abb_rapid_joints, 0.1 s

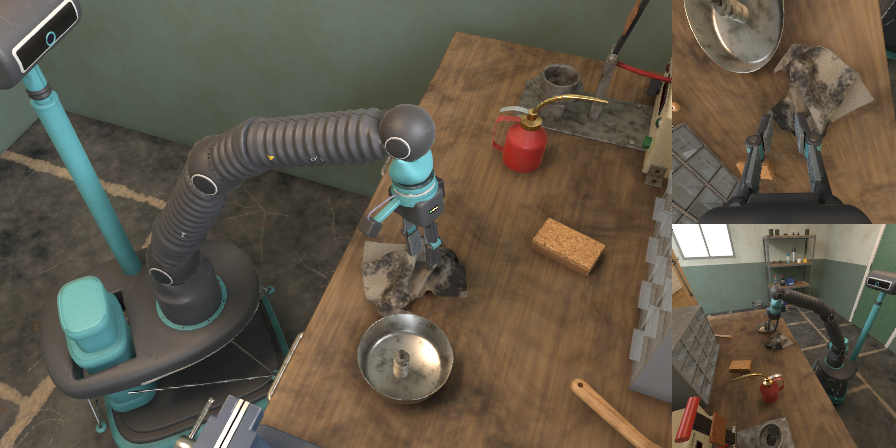R joints 44 22 45 -6 101 -66, 460 -419 935, 6 -21 -98, -33 92 -22, 28. Torso joints 148. Camera 135 -962 1804, 19 59 -78, 93 -37 -5
MoveAbsJ [43.9,22.2,45.4,-6.2,101.3,-65.5], vmax, fine, tool0;
g_MoveTo 28.0;
Set_torso [148.2];

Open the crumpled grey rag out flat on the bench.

MoveAbsJ [45.5,25.0,44.3,-9.6,104.2,-88.3], vmax, fine, tool0;
